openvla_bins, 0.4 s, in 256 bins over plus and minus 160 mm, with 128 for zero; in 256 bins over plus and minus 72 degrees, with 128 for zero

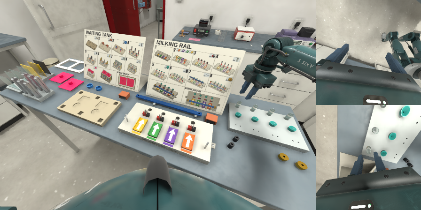R 408 -51 568, 0 70 71, 15 70 -70, 32. L -472 112 264, 0 71 71, 98 14 -13, 110. Base. Head 0 45. Camera 473, 0 -70 -71

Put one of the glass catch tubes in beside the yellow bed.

127 142 142 128 128 128 74 128 128 128 128 128 128 255 128 128 128 128 128
